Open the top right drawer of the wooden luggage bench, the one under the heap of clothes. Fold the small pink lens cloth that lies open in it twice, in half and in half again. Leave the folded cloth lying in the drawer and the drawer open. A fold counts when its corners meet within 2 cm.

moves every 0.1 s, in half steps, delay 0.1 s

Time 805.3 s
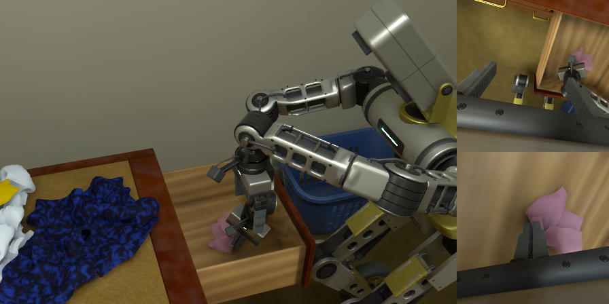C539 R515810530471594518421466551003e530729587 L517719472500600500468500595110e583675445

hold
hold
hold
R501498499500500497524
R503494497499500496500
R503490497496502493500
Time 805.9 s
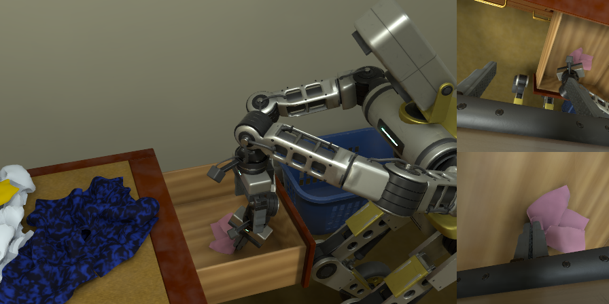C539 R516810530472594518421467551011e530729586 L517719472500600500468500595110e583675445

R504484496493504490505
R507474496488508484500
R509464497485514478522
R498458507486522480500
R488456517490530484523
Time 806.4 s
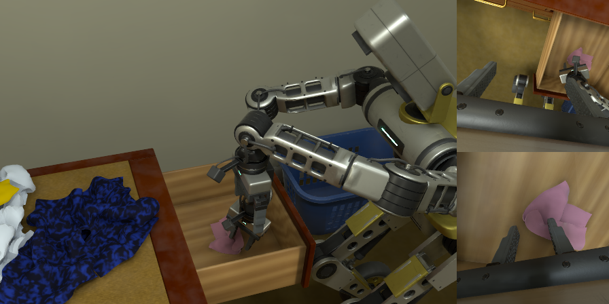C539 R517804529485598511421481558054e530727591 L517719472500600500468500595110e583675445

R483456522492534486500
R483456522493534484518
R484458521493532487500
R485462519495528489505
R488474514496520490500
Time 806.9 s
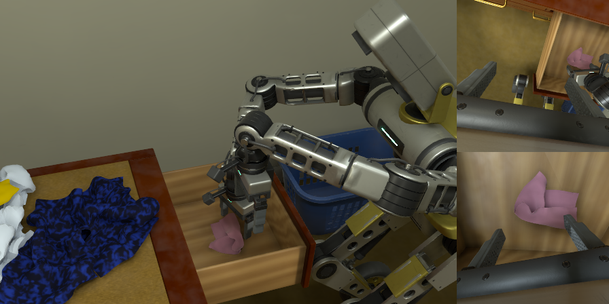C539 R513791535503600504443498582100e530722602 L517719472500600500468500595110e583675445

R493486507497512494500e500490508
Re499492501
hold
hold
hold
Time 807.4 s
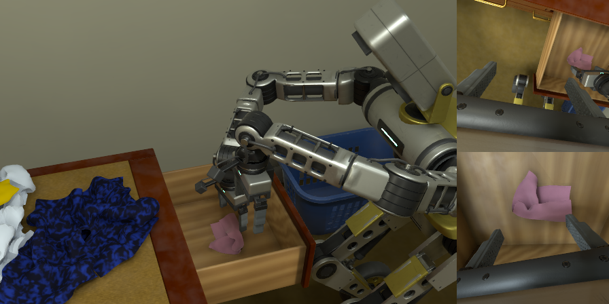C539 R511788536507600502449502586100e530721603 L517719472500600500468500595110e583675445

R497504500500504503496
R492512500498508504482
R486522500498514507500
R479532498497522511484
R475536497497526514500
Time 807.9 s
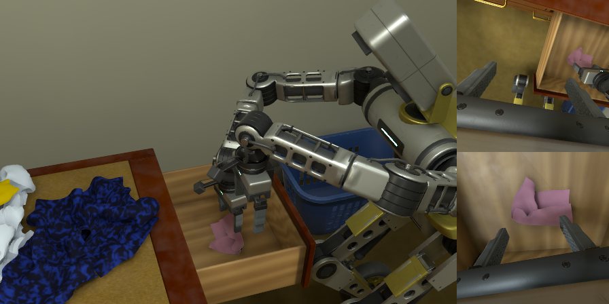C539 R508793536501600500459500591066e530723603 L517719472500600500468500595110e583675445

R472538497495528515486
R475540497494528514500
R479540498497524511500
R486538500498514507500
R494538500
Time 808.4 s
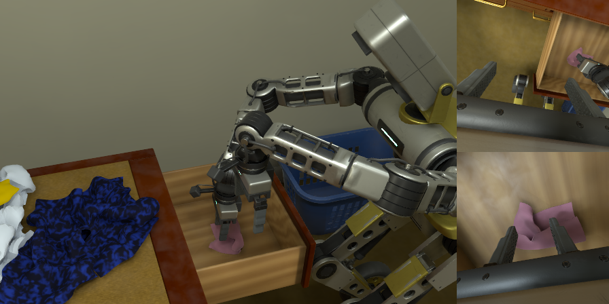C539 R502804535490600498480500598052e531729601 L517719472500600500468500595110e583675445

R500538500
R500534500
R500528500
R500520500
R500510500
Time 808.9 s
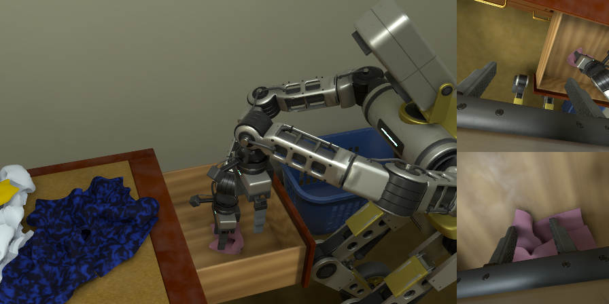C539 R502812535490599498480500598052e532733600 L517719472500600500468500595110e583675445

hold
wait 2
R499504501501502501500
R499506501
R500506500
R500508500500500500506
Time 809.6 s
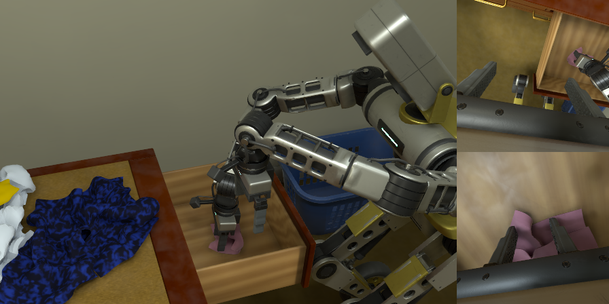C539 R502813535489599498481500598052e532733599 L517719472500600500468500595110e583675445

R503508497500492500500
R506506494500486500511
R509506495500482500500
R509506495500482500506
R511506495501482499500
